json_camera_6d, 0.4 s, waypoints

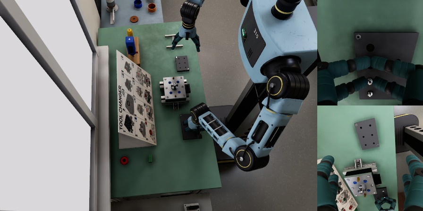R 142 -310 1316, 0 53 85, 99 10 -7, 112, tips 19 -66 131, 19 66 131, -19 66 131, -19 -66 131. L 188 120 1318, 2 41 91, -100 8 -1, 0, tips 19 6 108, 19 -6 108, -19 -11 109, -19 11 109. Base. Camera 2106, -2 -41 -91
{"right": {"position": [0.142, -0.310, 1.316], "rotation": [0.124, -0.842, 0.525, 0.992, 0.104, -0.068], "gripper": 0.112, "thumb": [0.019, -0.066, 0.131], "index": [0.019, 0.066, 0.131], "middle": [-0.019, 0.066, 0.131], "ring": [-0.019, -0.066, 0.131]}, "left": {"position": [0.188, 0.120, 1.318], "rotation": [0.082, 0.906, -0.414, -0.996, 0.085, -0.012], "gripper": 0.000, "thumb": [0.019, 0.006, 0.108], "index": [0.019, -0.006, 0.108], "middle": [-0.019, -0.011, 0.109], "ring": [-0.019, 0.011, 0.109]}, "base": [0.000, 0.000, 0.000]}

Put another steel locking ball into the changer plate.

{"right": {"position": [0.142, -0.310, 1.316], "rotation": [0.124, -0.842, 0.525, 0.992, 0.104, -0.068], "gripper": 0.112, "thumb": [0.019, -0.067, 0.131], "index": [0.019, 0.066, 0.131], "middle": [-0.019, 0.066, 0.131], "ring": [-0.019, -0.066, 0.131]}, "left": {"position": [0.180, 0.085, 1.274], "rotation": [-0.017, 0.910, -0.413, -1.000, -0.007, 0.027], "gripper": 0.000, "thumb": [0.019, 0.005, 0.107], "index": [0.019, -0.004, 0.106], "middle": [-0.019, -0.006, 0.106], "ring": [-0.019, 0.006, 0.106]}, "base": [0.000, 0.000, 0.000]}
